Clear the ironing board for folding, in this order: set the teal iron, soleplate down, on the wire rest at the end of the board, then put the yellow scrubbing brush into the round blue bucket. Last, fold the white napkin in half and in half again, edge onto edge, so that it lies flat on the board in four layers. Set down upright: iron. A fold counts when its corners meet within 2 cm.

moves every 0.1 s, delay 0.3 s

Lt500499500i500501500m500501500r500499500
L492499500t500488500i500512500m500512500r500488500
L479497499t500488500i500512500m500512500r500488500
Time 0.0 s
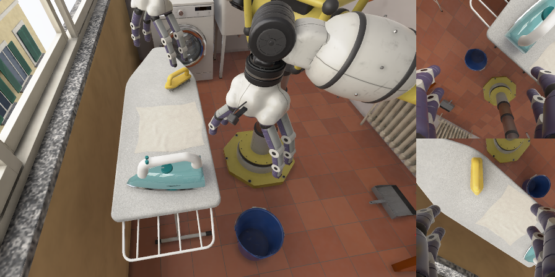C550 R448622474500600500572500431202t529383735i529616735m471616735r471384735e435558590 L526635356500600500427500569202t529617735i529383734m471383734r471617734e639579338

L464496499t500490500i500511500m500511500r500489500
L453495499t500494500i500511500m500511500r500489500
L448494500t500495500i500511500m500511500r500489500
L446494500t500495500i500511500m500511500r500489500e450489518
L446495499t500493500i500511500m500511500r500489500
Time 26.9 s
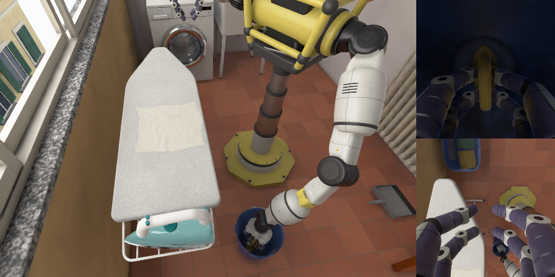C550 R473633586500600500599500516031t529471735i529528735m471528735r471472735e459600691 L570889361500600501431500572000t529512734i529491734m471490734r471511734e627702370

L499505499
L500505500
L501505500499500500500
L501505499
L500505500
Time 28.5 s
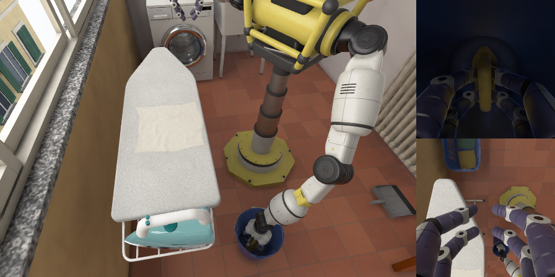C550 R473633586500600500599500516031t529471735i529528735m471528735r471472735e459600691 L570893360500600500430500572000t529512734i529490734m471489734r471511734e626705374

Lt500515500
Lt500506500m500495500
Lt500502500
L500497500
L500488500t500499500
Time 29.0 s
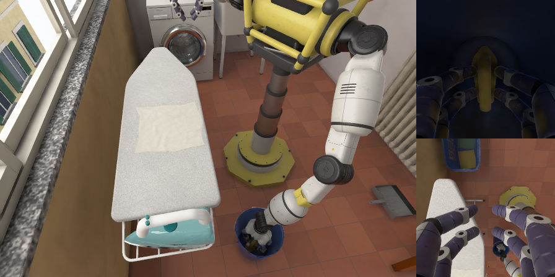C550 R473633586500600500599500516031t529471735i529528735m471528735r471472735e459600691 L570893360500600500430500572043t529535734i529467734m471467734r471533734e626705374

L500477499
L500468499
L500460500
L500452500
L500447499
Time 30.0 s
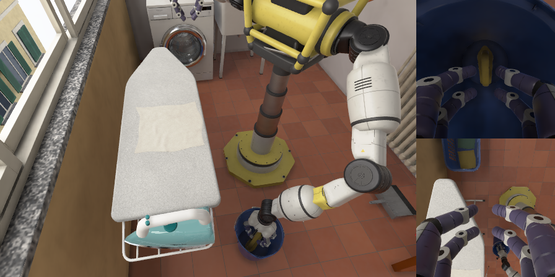C550 R473633586500600500599500516031t529471735i529528735m471528735r471472735e458600691 L570855360498600498431501572043t529534734i529466734m471466734r471534734e640677348

L500447499
L500452499
L500459500e510475491
L500470500e505482494
L499480499e502488496
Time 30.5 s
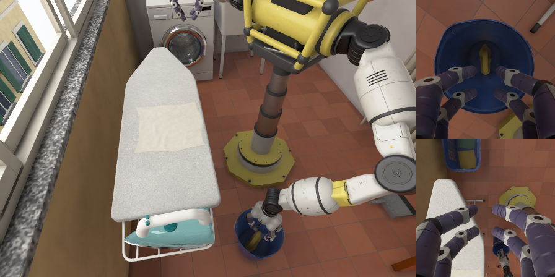C550 R473633586500600500599500516031t529471735i529528735m471528735r471472735e458600691 L570826360499600499431500572043t529534734i529466734m471466734r471534734e652659339

L500492499
hold
L500500500
hold
hold
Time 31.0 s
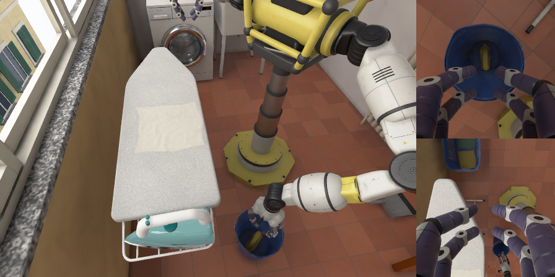C550 R473633586500600500599500516031t529471735i529528735m471528735r471472735e458600691 L570817360500600500431500572043t529534734i529466734m471466734r471534734e654653337

L500487500t500498500i500501500m500502500r500498500
L500473500t500496500i500504500m500504500r500496500
L500458499t500496500m500504500
L500451500t500496500i500504500m500503500r500496500
L499447500i500503499m500504499r500496499e516473495
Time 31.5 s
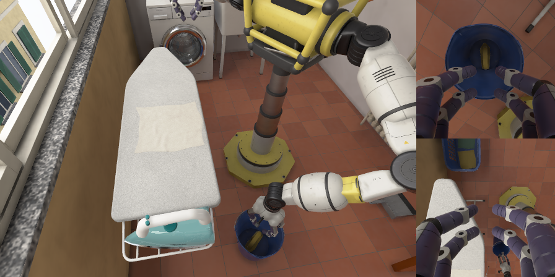C550 R473633586500600500599500516031t529471735i529528735m471528735r471472735e458600691 L570809360500600500431500572037t529531734i529469734m471469734r471531734e656650337

L500447500t500492497i500512496m500512496r500488496e514474496
L500448500t500498499i500504499m500504499r500496499e514476497
L500446500t500494498i500508498m500508498r500492498e514477498
L500447500t500504502i500494503m500494503r500506503e513476498
L499446499
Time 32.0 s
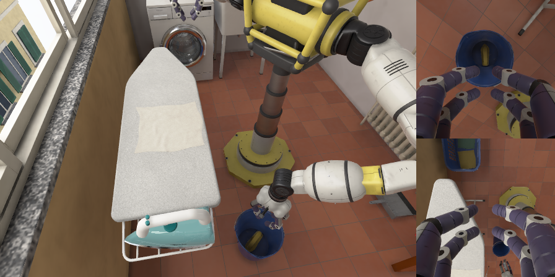C550 R473633586500600500599500516031t529471735i529528735m471528735r471472735e459600691 L570780360499600500431499572022t529525733i529477732m471478732r471522732e668637334

L499446500501497498500m500493502
L500447500501493498500
L500446500501491498500
L500447500501491498500r500501500e508480500
L499447499501491498500
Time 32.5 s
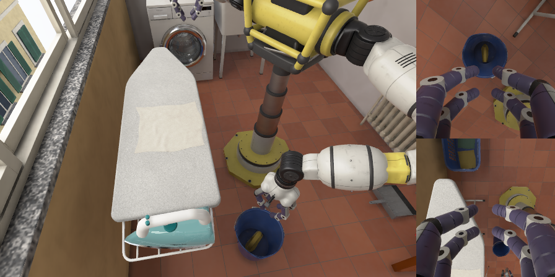C550 R473633586500600500599500516031t529471735i529528735m471528735r471472735e459600691 L570753360498600499427499568030t529528734i529472734m471472734r471527735e677625334

L499446500501491498500
L499444499501490498500
L500447500501491497500
L499447500501491498500e500484500
L499446500500491498500e499481500
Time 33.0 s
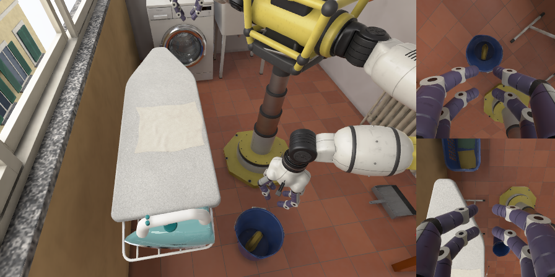C550 R473633586500600500599500516031t529471735i529528735m471528735r471472735e458601691 L570724360498600500416498554031t529528734i529472735m471472734r471528735e684617335

L499445500500490498500e496480500
R499501498 L499448501501490498500
R497502487 L495446501501490498500
R497505474e486484482 L492448502501490498500
R493510461e480479473 L485451504501489498500
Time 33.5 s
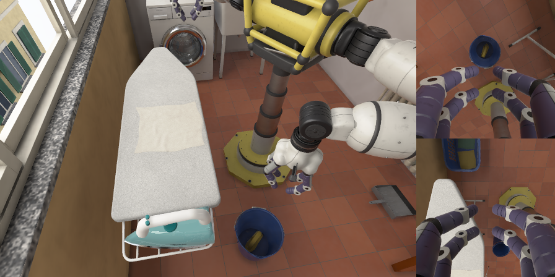C550 R473633586500600500599500516031t529471735i529528735m471528735r471472735e458601690 L569695360498600500408499538031t529528734i529472735m471472734r471528735e686608336

R491511452 L478452507500489498500
R491512449 L471458511500489498500
R491512447 L463463514500490499500
R491512448 L458473516500492499500
R491512448e482489460 L454480519500494500500
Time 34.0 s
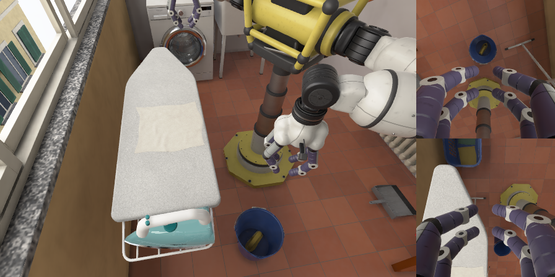C550 R469638564501600502599499516031t529471735i529528735m471528735r471472735e445590672 L560668364500600500402500518031t529528734i529472735m471472734r471528735e674597335

R491512446e484489459 L450488520500495501500
R491512448e486492460 L450495519500496501500
R491512447e487494459 L450499520500496501500
R490512448e489496460 L450503520500496502500
R491512448e490499459 L449504521500496502500
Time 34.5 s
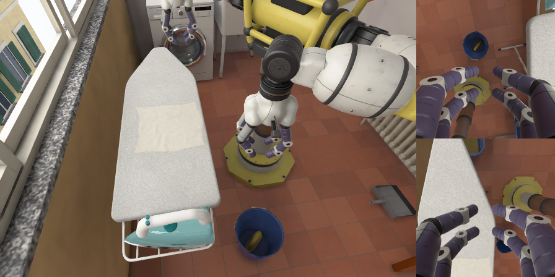C550 R464644536501600503599498516031t529471735i529528735m471528735r471472735e433583645 L536658374501600500400501506031t529528734i529472735m471472734r471528735e645588335

R491512447e492498458 L449504521500496502500
R491512447e494498457 L449504520500495503500
R491511447e495501458 L449504520499495503500
R491512448e497501459 L450504519499496503500
R490513448 L450504520499496503500
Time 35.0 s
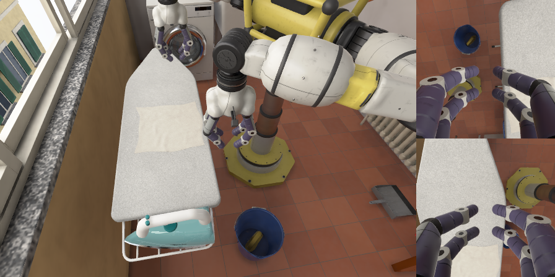C550 R458651507502600503599498516031t529471735i529528735m471528735r471472735e427580618 L509660386503600501400503497031t529528734i529472735m471472734r471528735e616585342

R491512446 L449504521500496503500
R490512447 L449505520499496503500
R490512447e504503459 L450506519499496503500e460500523
R491512448e505502460 L453506519499496503500e463500524
R493514452e505505464 L460509516499497503500e470503521
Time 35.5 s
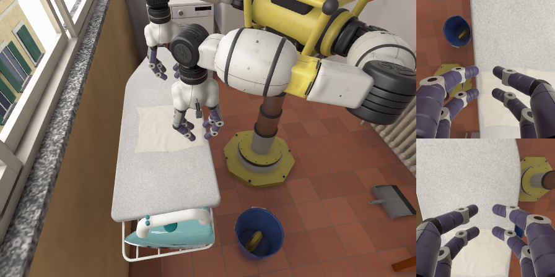C550 R452658479502600503599498516031t529471735i529528735m471528735r471472735e426582592 L482662397503600501401503489031t529528734i529472735m471472734r471528735e590585354

R495517459e505508469 L466514513
R498520468e504509477 L472517511499499504500
R500521474 L475518510
R501519481 L480516508499500503500
R501515487 L485513506
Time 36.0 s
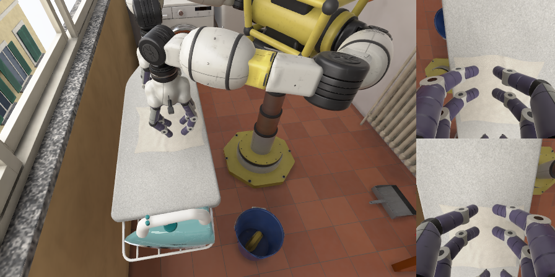C550 R449666455502600503599498516031t529471735i529528735m471528735r471472735e429585570 L462668406503600501401503484031t529528734i529472735m471472734r471528735e571588367

R500508494 L492507502
R501502498
L500499500
hold
R499501500 L500501500
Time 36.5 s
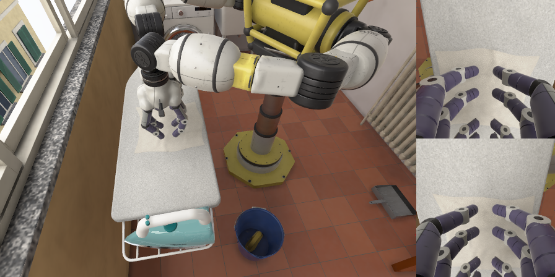C550 R449673449501600501599499516031t529471735i529528735m471528735r471472735e429589565 L455673408501600500401501484031t529528734i529472735m471472734r471528735e566591371

R499506500 L499506499
R499512499 L499512499
R499516498 L498515499
R499516498e499505500 L498515499500500501500
R499513499 L499513499
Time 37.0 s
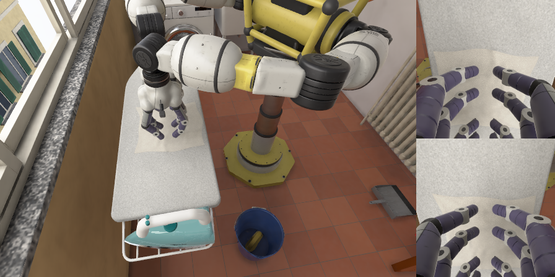C550 R449675449500600500599500516031t529471735i529528735m471528735r471472735e429590565 L455675408500600500401500484031t529528734i529472735m471472734r471528735e567592371

R499509499499500501500 L500510499
R499506500 L500506500
R500502500
hold
hold
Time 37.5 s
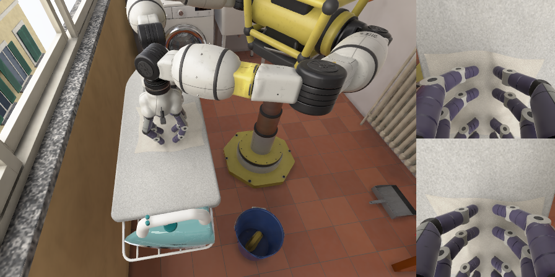C550 R448682448500600500599500516031t529471735i529528735m471528735r471472735e429593565 L454682408499600500401500484031t529528734i529472735m471472734r471528735e566595370

hold
R500502500 L500502500
R500503500 L500503500
R500504500 L500504500
R500503500 L500504500
R500503500 L500504500
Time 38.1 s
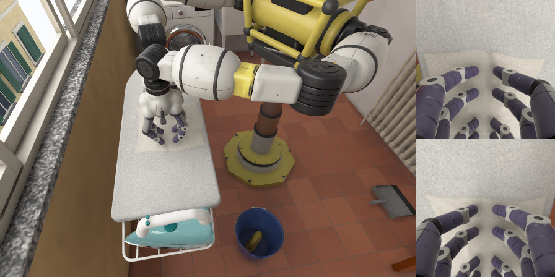C550 R448682448500600499599501516031t529471735i529528735m471528735r471472735e429593565 L454682408499600500401499484031t529528734i529472735m471472734r471528735e566595370

R500504500i500501500
hold
Rm500501500
hold
Li500499501
Rm500501500
R500504500500500499500i500502501 L499504500500501499500
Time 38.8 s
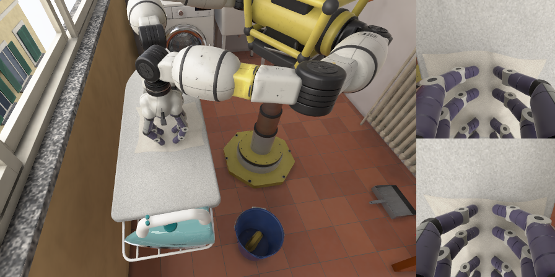C550 R448683448499600499599501516031t529471735i529528734m471528734r471472735e429594565 L454683408499600500401499484030t529528734i529472734m471472734r471528735e566596370

Rt500506500i500496501m500496501r500505500 L499504500501501498500t500496500i500504500m500504500r500495500
Rm500496500 Li500505500
R500504500t500506500i500495500m500495500r500506500 Lt500496500m500504500r500495500
Rt500506500i500499500m500494500r500506500 L501505500500500500500t500496500i500505500m500504500r500495500
R499503500t500506500m500495500r500505500 Lt500496500i500505500m500504500r500495500
Rt500506500m500494500r500506500 L501504499t500495500i500505500m500504500r500495500
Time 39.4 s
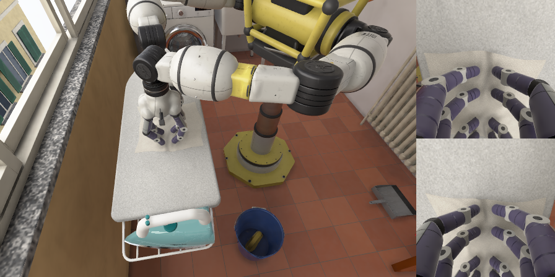C550 R449683448500600500599500516023t529477735i529526735m471524735r471477735e429594564 L454683408501600501401501485024t529525734i529476735m471476734r471524735e565596371

R500504500t500506500m500494500r500506500 Lt500495500i500505500m500504500r500495500
Rt500506500m500494500r500506500 Lt500495500i500505500m500504500r500495500
Rt500501500m500494500r500506500 Lt500495500i500505500m500504500r500495500
Rm500494500r500506500 Lt500495500i500505500m500504500r500495500
R500503500t500499499m500494499r500506499 L501505500t500495500i500505500m500504500r500495500
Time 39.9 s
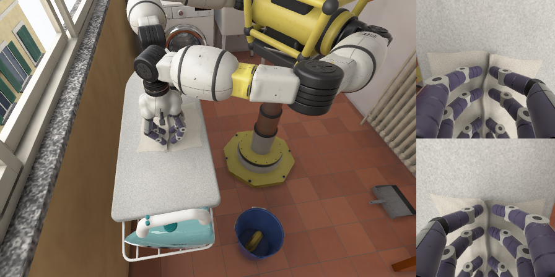C550 R448683448500600500599500516015t529485735i529526735m471516735r471486735e429594564 L454683408501600500401501485011t529518734i529481735m471482734r471518735e565596371

Rm500498499r500507499 Lt500495500i500505500m500505500r500495500
R499504500t500504499i500495499m500495498r500505498 Lt500495500i500506500m500505500r500495500
Rt500507498i500491497m500490496r500509496 L500504499t500495500i500506500m500505500r500495500
Rr500509495 Lt500499499i500501499m500506499r500499499
Rt500504499i500494498m500489496r500510496 Lt500497498i500505498m500504498r500496498
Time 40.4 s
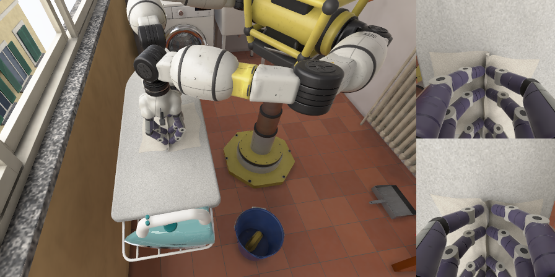C550 R448683448500600499599500516013t529486734i529524735m471514736r471489736e428594565 L454682408501600500401501485000t529511735i529486735m471487735r471512735e565596371

Lt500493497i500509496m500508496r500491496
R500504500501501500500m500489496 Lt500491497i500512496m500511496r500488496
Rm500488496r500511496 L501504500
R499504500501500500500
hold
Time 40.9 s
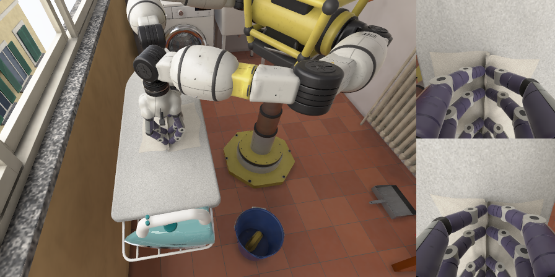C550 R448683448500600499599500515000t529492733i529517732m471513735r471489735e428594565 L454682408501600501401501485000t529511735i529486735m471487735r471512735e565596371

hold
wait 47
R500502500 L501502500
R500492500 L501493500
R500480500t500502499 L501480499
R500468500501500501500 L500468499
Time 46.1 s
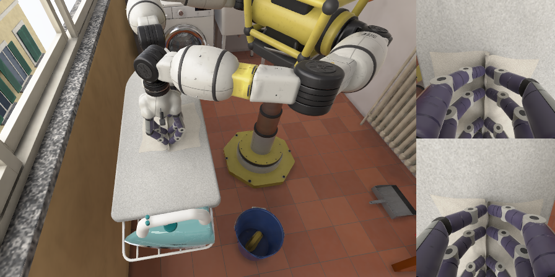C550 R448683448501600499599499516000t529492733i529517732m471513735r471489735e428594565 L454682408500600501401501485000t529511735i529487735m471487736r471513736e566596370

R501465500e506479495 L500464500
R499465499e506479496 L499466500499499500500
R498466499502500500500e506481497 L499467499
R498466500501500500500 L498465500
R497465499 L497465499
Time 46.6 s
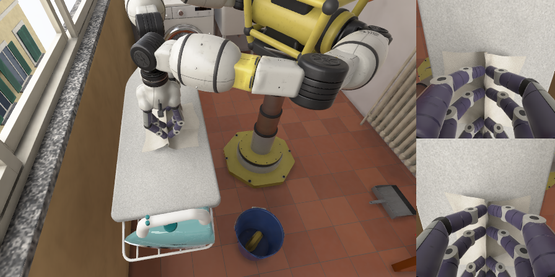C550 R448669448500600500599500515000t529492733i529517732m471513736r471489736e430586565 L454669408500600501401501485000t529511735i529487736m471487736r471512736e566588372

R496466499 L496466499
R494468499 L494468499
R488473498e506485497 L487474498
R480479496 L478480496
R473490495 L472491495
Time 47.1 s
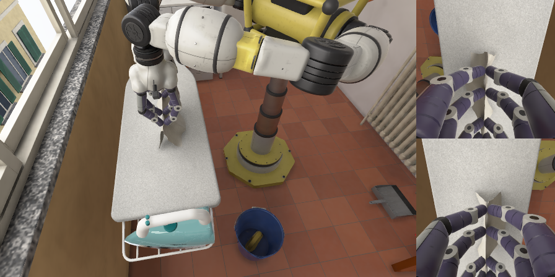C550 R446648448500600500599500515000t529492733i529517732m471513736r471489736e433579564 L452648407500600501401501484000t529511735i529487736m471487736r471512736e565580376

R470498494 L470499495
R481507497 L482508498
R497512500 L498513500
R514515502 L513515501
R523516504e498500504 L522516503
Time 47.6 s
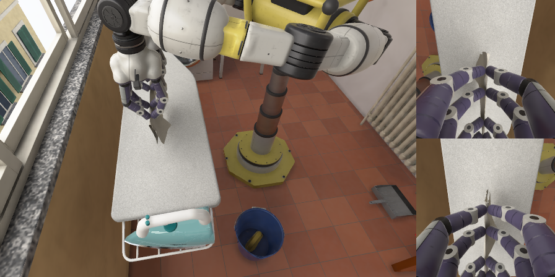C550 R434643446501600501599498515000t529492733i529517732m471513736r471489736e434577561 L440644406502600502401503484000t529511735i529487736m471487736r471512736e554580390

R525516505 L526516504
R526516505 L527517505
R525517504 L525517504
R524519504 L525519504
R523519504 L525519503
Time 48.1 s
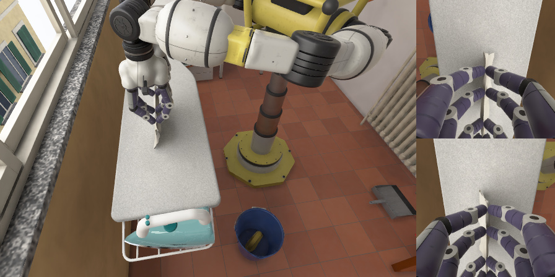C550 R444651447499600501599501515000t529492733i529517732m471513736r471489736e432579564 L449651407500600499401499484000t529511735i529487736m471487736r471512736e564581377

R523519505e498506501 L524519503
R523520505e499505499 L523520504
R522521504e499506498 L523522504
R522521504 L523521504
R522520504 L523520504e513506488
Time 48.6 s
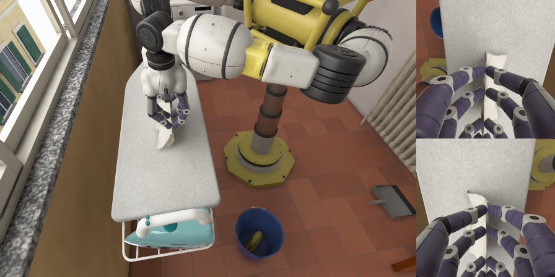C550 R457661449498600500599501515000t529492733i529517732m471513736r471489736e431582564 L463661409499600499401499484000t529511735i529487736m471487736r471512736e574585366

R523520505 L523520504e514506488
R522519505 L523520504e514508488
R523520504 L524521504e514509488
R522520504 L522520503
R518516504 L519516503
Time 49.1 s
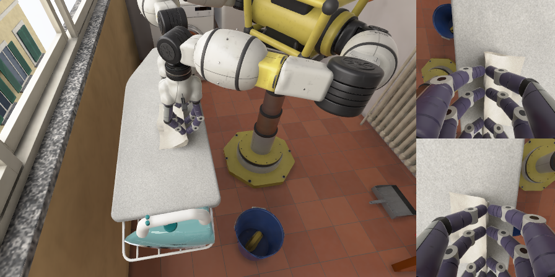C550 R469672451499600501599501515000t529492733i529517732m471513736r471489736e431586562 L475672411500600499401499484000t529511735i529487736m471487736r471512736e582589358

R514513503 L515513503
R508507502 L508507501
hold
hold
Lm500511495
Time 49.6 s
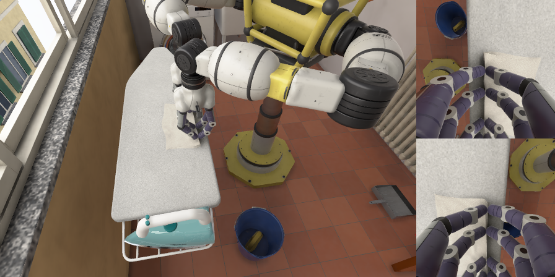C550 R479682453499600501599501515000t529492733i529517732m471513736r471489736e431590559 L485681412500600500401500484000t529511735i529487736m471487736r471512736e588592354

L500501500
hold
L500500500
R500500500
hold
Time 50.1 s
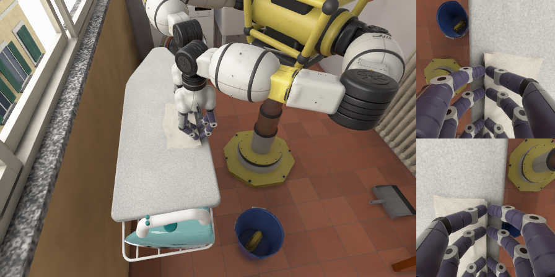C550 R479681453500600501599500515000t529492733i529517732m471513736r471489736e431590560 L485681412501600500401501484000t529511735i529487736m471487736r471512736e587592354

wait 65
Rt500501500m500490496r500510496
Rt500494501i500502501m500498498r500501498
Rt500486502i500506502m500508499r500491499
Rt500484501i500508502m500512499r500486499
Rm500512500r500487500
Rt500496500
Rm500502500r500498500
hold
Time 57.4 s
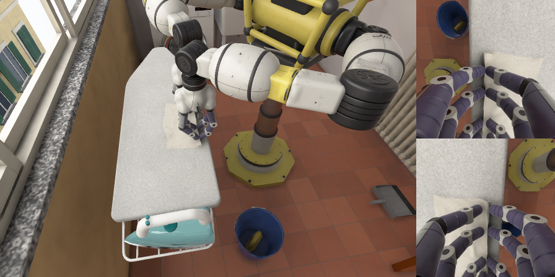C550 R479681453500600501599500515021t529477734i529523734m471521734r471479734e431590560 L485681412501600500401501484000t529511735i529487736m471487736r471512736e587592354

R500495500
R500484500
R500474502
R499469506e502482507
R498468515e500480515
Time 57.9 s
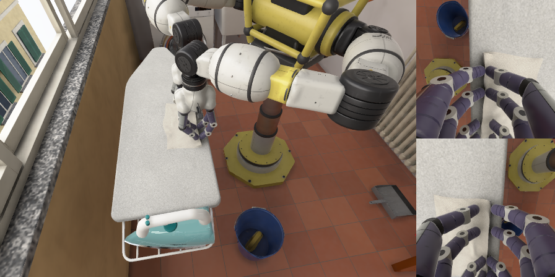C550 R479678453500600501599500515024t529475734i529525734m471525734r471475734e431588560 L485681412501600500401501484000t529511735i529487736m471487736r471512736e587592354

R497470527
R496474538
R494480544
R494481547e492492543
R494483547e495491542
